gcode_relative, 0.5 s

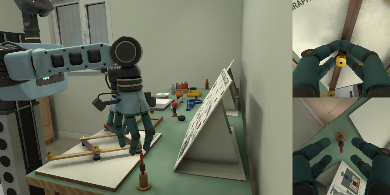R 600 -373 114, 0 0 -100, -70 71 0, 35, tips 19 -26 131, 19 26 131, -19 26 131, -19 -27 131. L 475 -106 44, 0 1 -100, -54 -84 -1, 0, tips 19 5 130, 19 -6 130, -19 -16 130, -19 16 131. Base. Camera 743 -838 326, -22 96 -20, 98 21 -5

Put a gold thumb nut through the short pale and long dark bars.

T1 G91 G1 X0.0 Y0.0 Z0.0 A0.0 B0.0 C0.0 S35.2
T2 G91 G1 X-0.7 Y-1.0 Z-0.8 A0.0 B0.0 C-4.4 S0.0
